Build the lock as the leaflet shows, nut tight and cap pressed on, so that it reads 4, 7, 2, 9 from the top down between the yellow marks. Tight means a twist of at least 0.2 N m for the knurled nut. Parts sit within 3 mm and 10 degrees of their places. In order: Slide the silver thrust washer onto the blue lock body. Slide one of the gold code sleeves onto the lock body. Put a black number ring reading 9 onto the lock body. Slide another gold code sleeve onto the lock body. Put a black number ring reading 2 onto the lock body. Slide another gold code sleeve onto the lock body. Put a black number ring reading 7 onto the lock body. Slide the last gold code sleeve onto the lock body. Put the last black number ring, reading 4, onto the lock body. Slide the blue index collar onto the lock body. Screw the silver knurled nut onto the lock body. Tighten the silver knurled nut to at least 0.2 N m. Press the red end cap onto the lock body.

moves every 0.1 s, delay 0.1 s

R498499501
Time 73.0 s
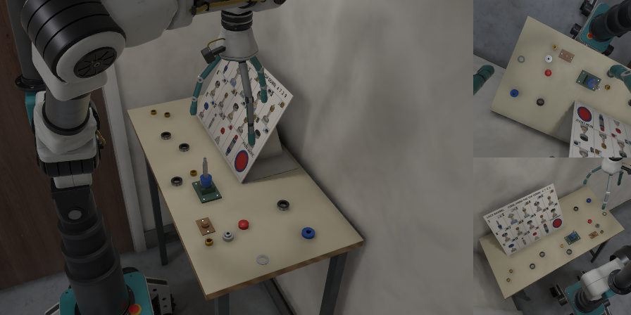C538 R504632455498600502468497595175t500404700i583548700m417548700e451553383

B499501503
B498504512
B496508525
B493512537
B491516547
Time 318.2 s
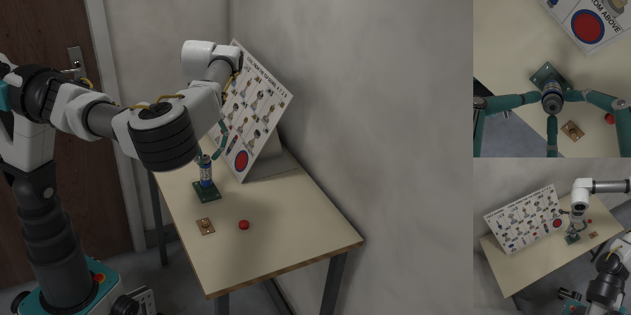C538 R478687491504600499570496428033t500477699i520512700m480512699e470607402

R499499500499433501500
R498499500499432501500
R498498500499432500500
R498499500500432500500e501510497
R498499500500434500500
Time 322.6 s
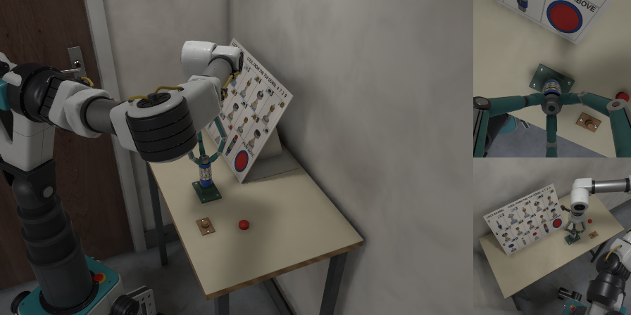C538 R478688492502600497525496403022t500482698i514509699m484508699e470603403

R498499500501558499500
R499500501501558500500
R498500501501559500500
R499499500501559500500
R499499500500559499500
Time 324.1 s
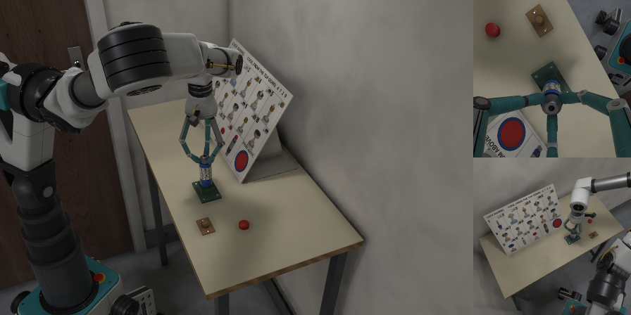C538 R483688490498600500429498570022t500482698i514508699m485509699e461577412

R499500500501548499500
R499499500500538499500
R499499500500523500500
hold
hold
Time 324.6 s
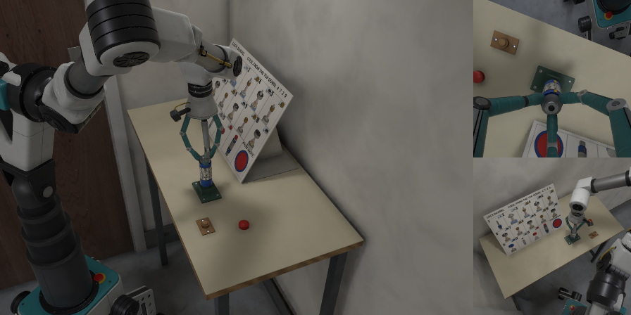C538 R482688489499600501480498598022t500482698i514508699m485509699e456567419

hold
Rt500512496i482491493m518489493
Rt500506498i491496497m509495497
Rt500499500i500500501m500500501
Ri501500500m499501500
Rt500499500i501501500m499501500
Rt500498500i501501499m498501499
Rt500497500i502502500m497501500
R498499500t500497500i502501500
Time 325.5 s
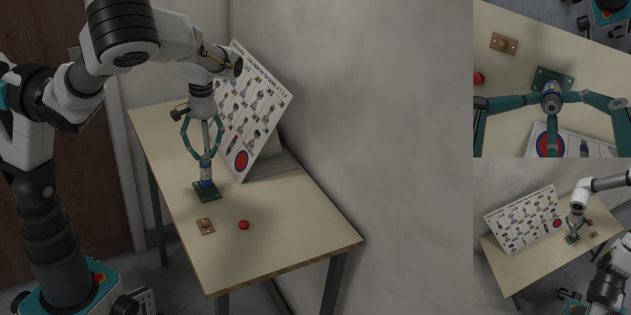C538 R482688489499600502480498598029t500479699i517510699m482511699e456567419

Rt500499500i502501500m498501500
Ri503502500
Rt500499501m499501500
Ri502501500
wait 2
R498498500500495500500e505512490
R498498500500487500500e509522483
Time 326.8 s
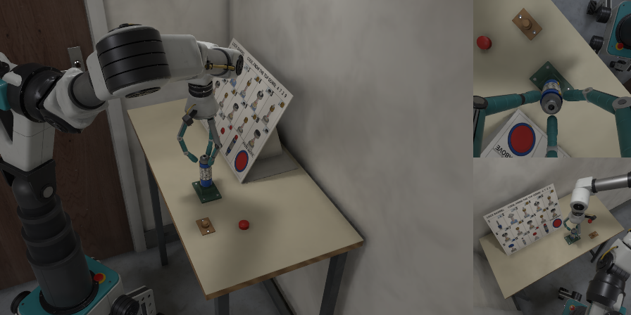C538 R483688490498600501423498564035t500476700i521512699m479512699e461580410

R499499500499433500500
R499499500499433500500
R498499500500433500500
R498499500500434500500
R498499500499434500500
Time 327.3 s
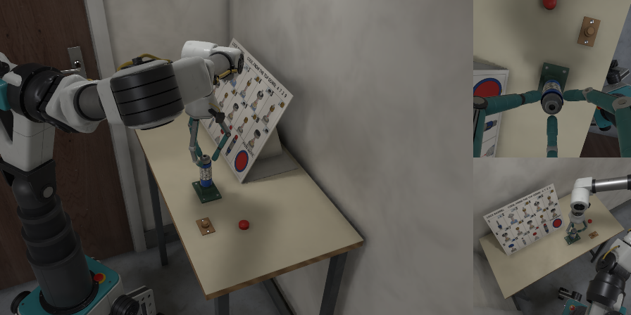C538 R482688492498600498402498480035t500476700i521512699m479512699e465589406

R499499500499433500500
R499499501499433500500
R498499501500433500500
R498498500500433500500e505519494
R498498500500433500500
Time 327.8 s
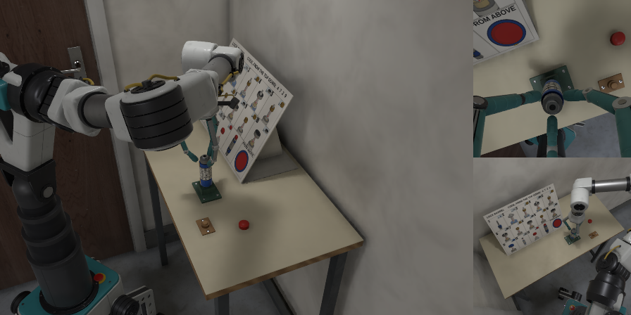C538 R480688493501600497462497408035t500476700i521512699m479512699e468597404

R498498500499434500500
R499499501499434500500
R498499501499433500500
R498499500499433500500
R498499500499433500500e500512496
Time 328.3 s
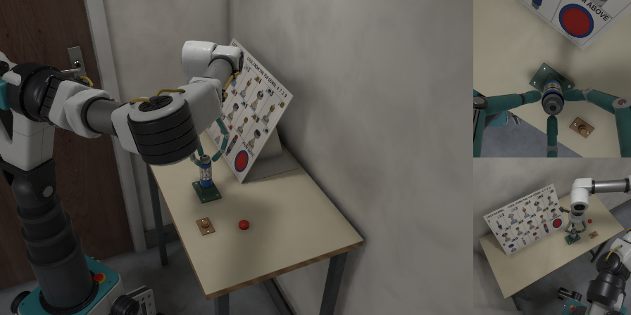C538 R478688491503600498556496417035t500476700i521512699m479512699e471604403

R498499500500433500500
R499499501500433501500
R499498500499434501500
R498498500499434500500
R498499500499433500500
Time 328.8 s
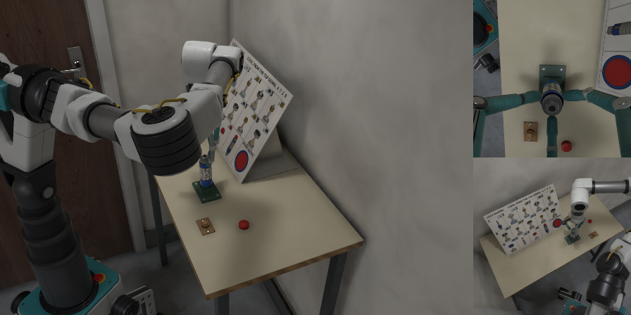C538 R478688489503600501600497500035t500476700i521512699m479512699e471609402

R498499500499434500500
R499499500500442500500
R499499500500453500500
R499498499500470500500
hold
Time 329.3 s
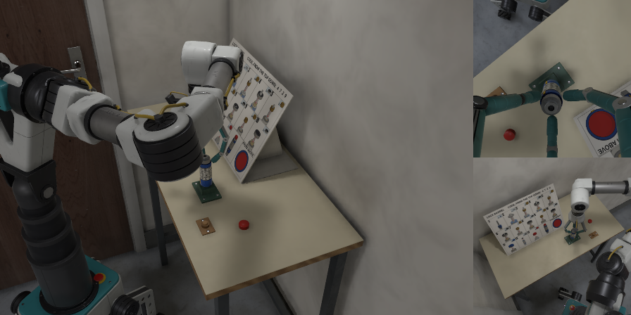C538 R480688488502600503566497575035t500476700i521512699m479512699e472611402

hold
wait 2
Rt500503500i498499500m502499500
Rt500505500i496498500m504498500
Rt500505500
Rt500505500i496498500m504498500
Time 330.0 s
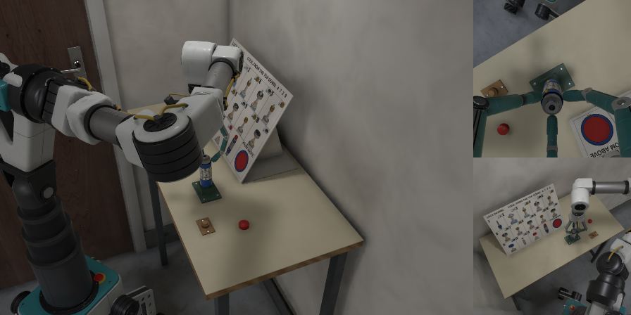C538 R480688488501600502560497580029t500480700i518511699m482511699e472612402

Rt500505500i496498500m504498500
Rt500501500i496498500m500499500
Rt500503499i497498499m503497499
Rt500509497i490494496m511493496
Rt500515494i484490493m518490493
Rt500512496i488492495m514492495
hold
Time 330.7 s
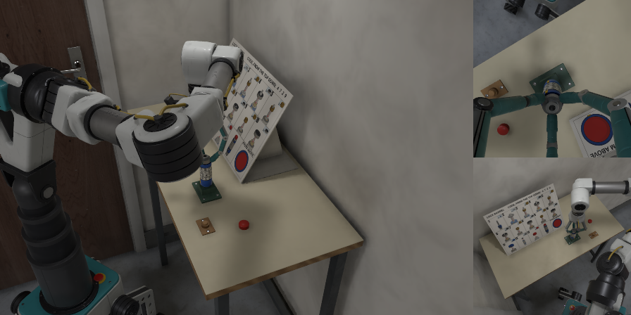C538 R480688488501600502560497580022t500483699i515509699m484509699e472612402

Rt500510497i488492495
hold
R498499501500505500500
R498499501500515500500
R499500500500528500500
R499500500500542500500
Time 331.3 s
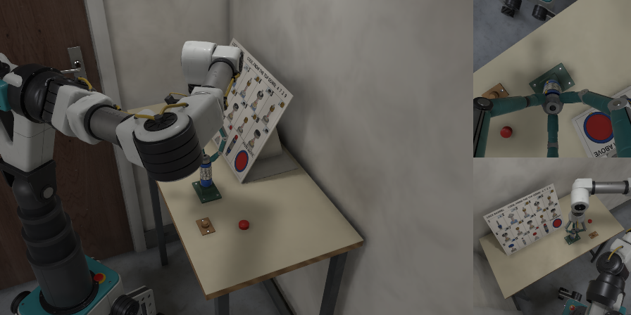C538 R480688488502600502568497574022t500484699i516509699m485510699e472612402

R499500500500552499500i486494495
R498500501501557499500t500511497i485493495m513490495
R498499500501559499500i484493495m514489495
R499499500501559500500t500513496i483491494m516488494
R499500500501559500500t500515496i481490493m518487493
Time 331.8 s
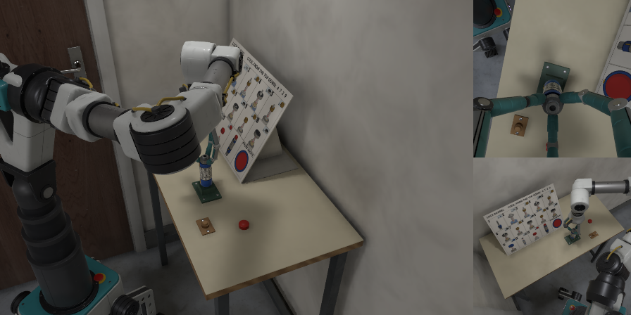C538 R478688489504600501600496506022t500484699i515509699m485510699e471608403

R499500500501559500500t500515495
R499499500501559499500
R499499500500560499500
R499499500500560500500
R499499500501559500500
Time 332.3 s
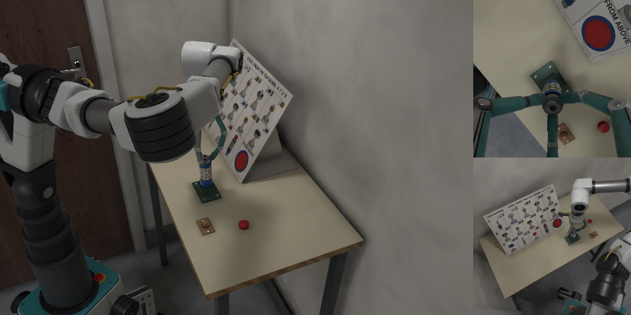C538 R478688491504600498568496427021t500484699i515509699m485510699e470603403

R498500500501559499500
R498500500501559499500
R498499500500559500500
R499499500501559500500
R498499500501560500500
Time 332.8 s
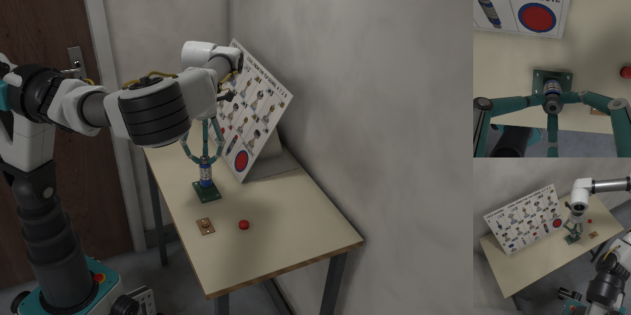C538 R479688492501600497480497402021t500484699i515509699m485510699e467595405

R498500500501560499500
R498500500500559499500
R498499500500559500500
R498499500501559500500
R499499500501559500500
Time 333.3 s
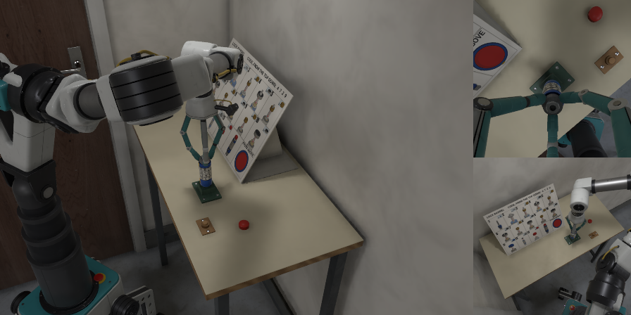C538 R481688492499600497412498453021t500484699i515509699m485510699e464586408

R498500500501559499500
R499500500500555499500
R499499500500547500500
R498499500500534500500t500514496i480491493
R499499500501519500500
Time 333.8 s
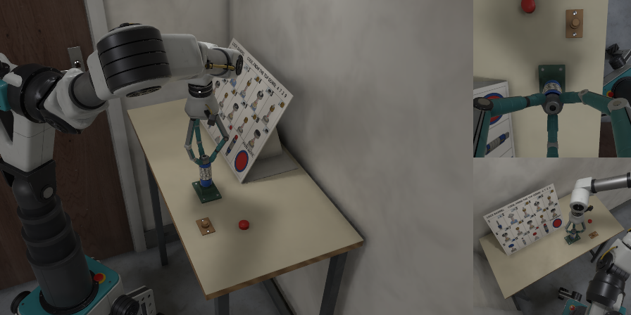C538 R483688491498600499403498525021t500484699i515509699m485510699e460576413

R498499500
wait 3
Rt500508497i489495496m510493496
Rt500501500i499500500m501499500
Rt500499500i501500500m499500500
Rt500499500i501501500m499501500
Rt500498500i501501500m498501500
Rt500498500i502502500m498501500
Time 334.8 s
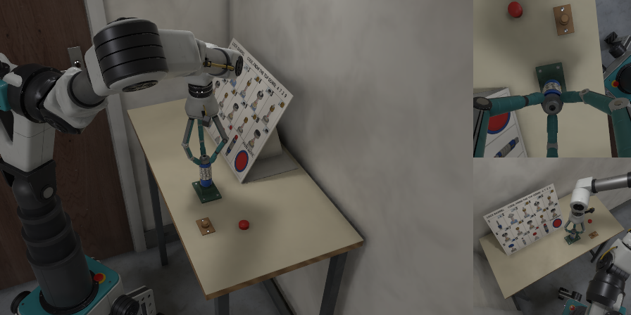C538 R483688491498600500405498531026t500481699i517510699m483510699e459575413

Rt500495500i504502500m496502500
Rt500495500
Rt500497500
hold
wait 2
R499498500500495500500
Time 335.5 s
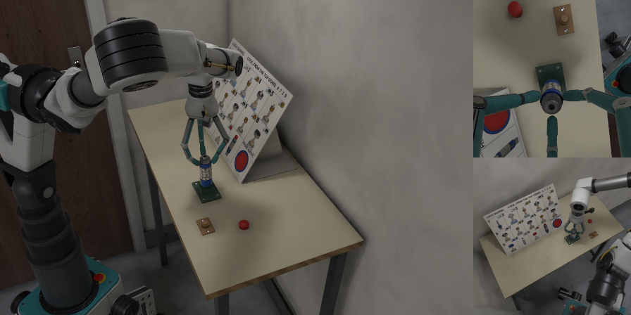C538 R483688491498600500405498531036t500476699i521512699m479512699e459575413

R499498500500487500500
R499498500499468500500
R499498500499450500500
R499498500499438500500
R499499500500433500500
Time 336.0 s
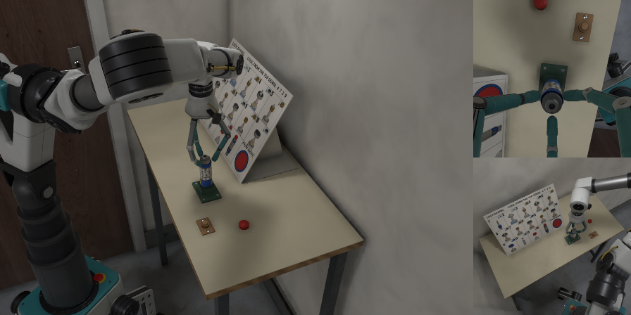C538 R482688492498600498402498482036t500476699i521512699m479512699e462582409

R498499500500432500500
R498499500499432500500
R498499500499432500500
R498499500499431500500
R499499500499431500500
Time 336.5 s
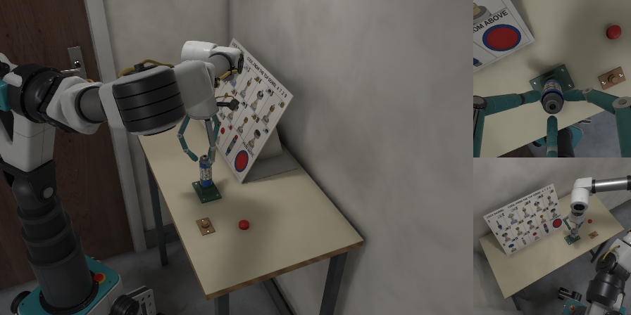C538 R480688493500600497453497412036t500476699i521512699m479512699e466591406

R499498500499431500500
R499498500499431500500
R498499500500431500500
R498499500500431500500
R498499500499431500500
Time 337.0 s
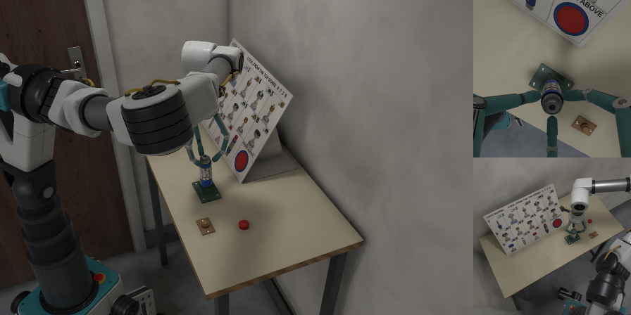C538 R478688491503600498551497414036t500476699i521512699m479512699e468600404

R499499500499431500500
R499499500499431500500
R499499500499432501500
R498499500499432500500
R498499501499431500500
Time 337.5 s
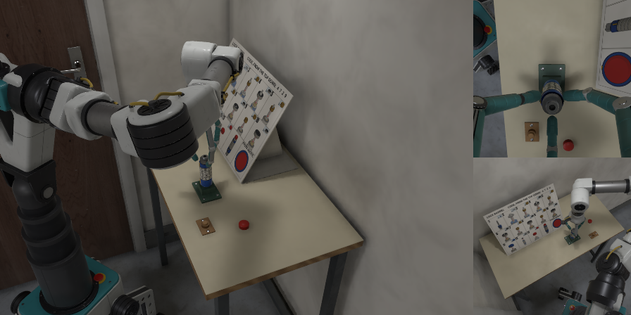C538 R479688489503600501600497497036t500476699i521512699m479512699e470605403

R498499501499432500500e502513497
R498499500499440500500
R499499500499451500500
R499498499500469500500
hold
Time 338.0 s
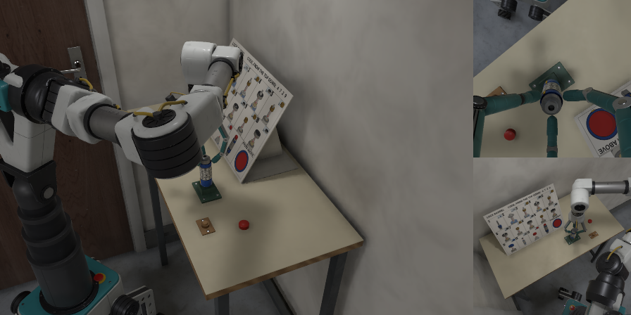C538 R480688488502600502563497578036t500476699i521512699m479512699e472610402

R498499500500495500500
hold
hold
hold
R499498500t500505500i496498500m504497500
hold
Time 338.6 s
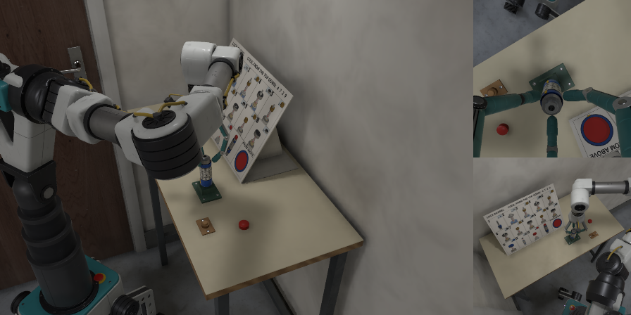C538 R480688488502600502560497580036t500476699i521512699m479512699e472611402

Rt500505500i496498500m504498500
Rt500505500i496498500m504498500
Rt500501500i496498500m504498500
Rt500501500i500499500m501500500
Rt500513495i486491494m515491494
Rt500526490i471483486m529483486
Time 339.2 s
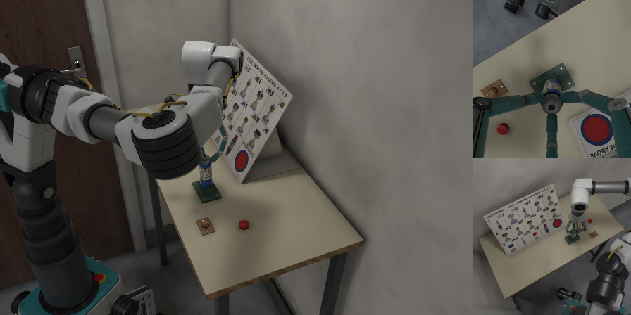C538 R481688488502600502560497580025t500481700i516509700m483510700e472611402

R498499500t500534485i461477479m540477478
Rt500532487
Rt500530488m539477479
hold
hold
R498498500500503500500
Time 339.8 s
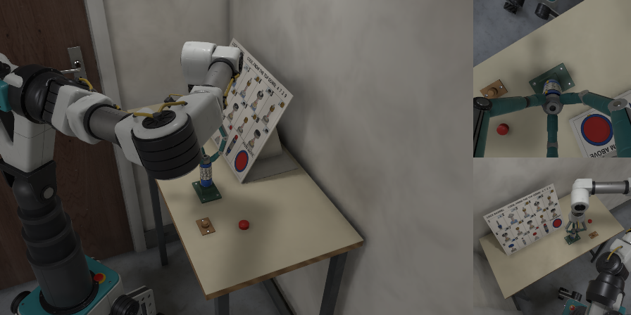C538 R481688488502600502560497580021t500484698i514509698m485509699e472611402

R498499500500509500500
R499499500500519500500
R499499500500528500500
R499500500500535500500i460478479
R498500500500538500500i459480479m535474480
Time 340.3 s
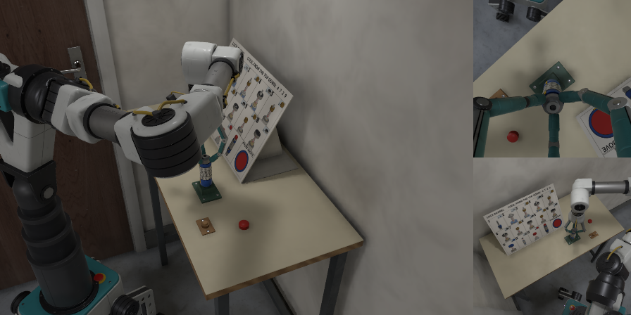C538 R480688488502600502580497560020t500484698i516507699m488511698e471609402

R498500500500539500500
R498500500501540500500i459482479m534473480
R499500500501540499500
R498500500501540499500
R498499501500539500500
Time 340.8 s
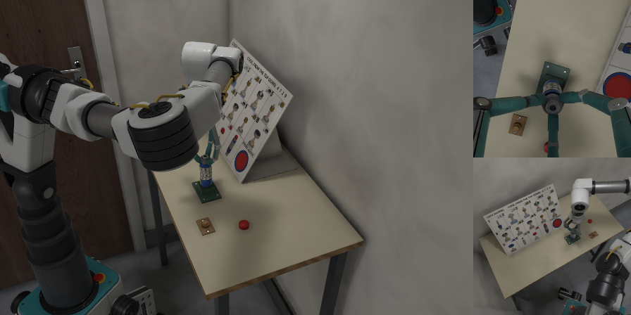C538 R479688488504600501599496511020t500484698i515508698m486510698e470607403

R499499501500539500500
R499500500500540500500
R499500500501540500500
R498499500501540500500i459480479
R499499500501539499500
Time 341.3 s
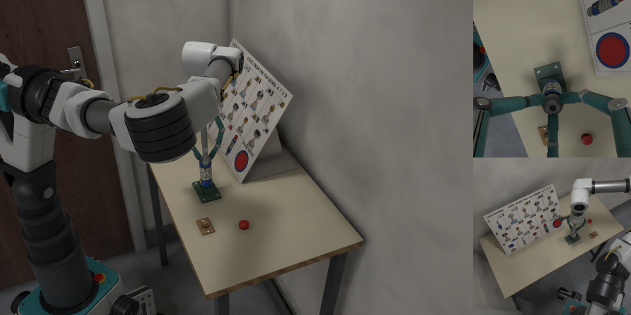C538 R478688490503600499589497454020t500484698i515508698m486509698e470603403

R499500500500540499500
R498500500500540500500
R498499501501540500500
R499499500501539500500
R499500500500539500500
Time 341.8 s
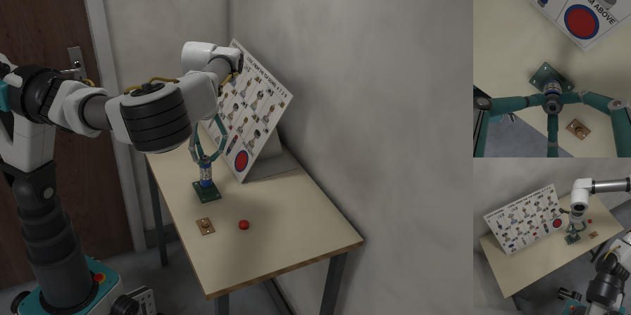C538 R478688491503600498544497410020t500484698i515509698m486509698e468598404

R499500500500540500500
R499499500500540500500
R498499500501540499500
R498499500501540499500t500528489i461482480m534475480
R498499500501539499500i463481480m535476480
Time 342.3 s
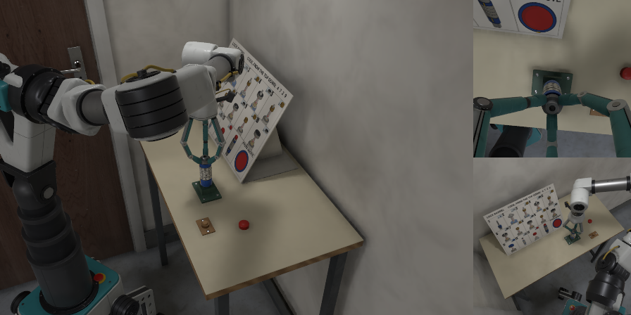C538 R479688492502600497492497400017t500486698i512509698m486507698e466594405

R498500500500539500500m536477480
R498500500500540500500i465479481
R498499501500540500500i466478481m538480480
R498499500501540500500
R499500500501540499500
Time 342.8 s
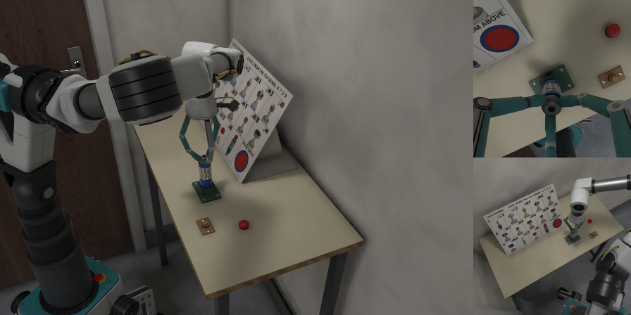C538 R480688493500600497434497425017t500486698i511509697m485507698e464586408

R499500500501540499500
R499499500500539500500i466478481m538479480
R498499501500539500500
R499499500500540500500
R498500500501540499500
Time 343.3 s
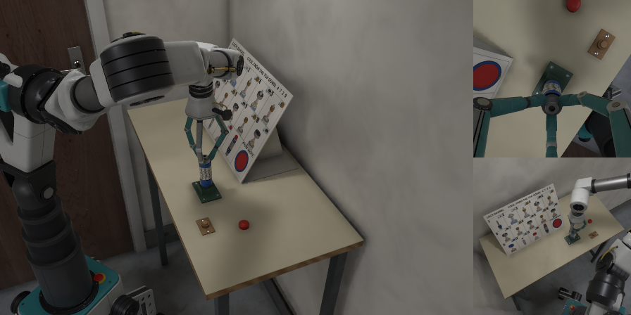C538 R482688492498600498403498474017t500485698i511508698m486507698e461579411

R499500500501540499500
R498499500501539499500
R499499500500539500500
R499500500500539500500
R499500500500540500500
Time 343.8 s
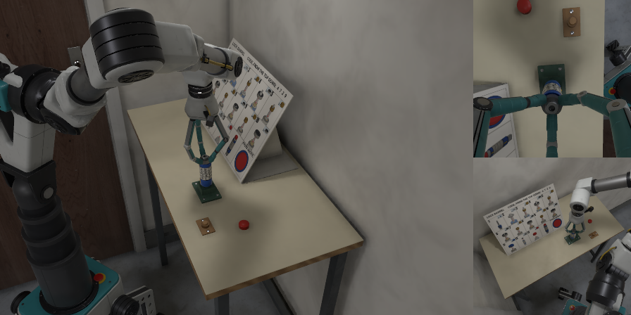C538 R483689491498600499403498526017t500485698i512508698m486508698e458572415

R499500500501540500500t500527489i465478481
R498499500501540500500
R499499500500540499500
R499500500500540499500
R499500500500539499500
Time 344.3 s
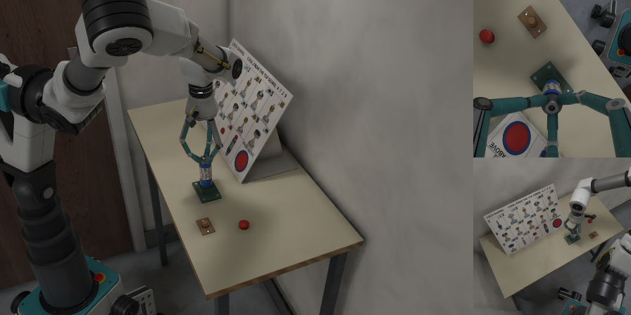C538 R483689490498600501434498575014t500486697i512506697m488508698e453564422

R499499500501536500500i464481481
R499499499501530500500
R499499499500521500500
hold
hold
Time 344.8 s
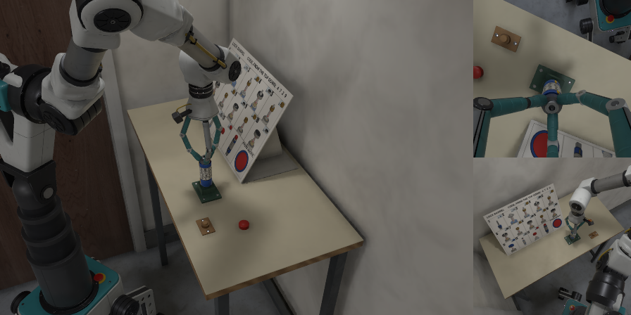C538 R482689489499600502474498597014t500486697i512506698m489508698e449557430

Ri463482480m534477480
hold
hold
R498499500500505499500e506503496
R498500500500510499500e507506493
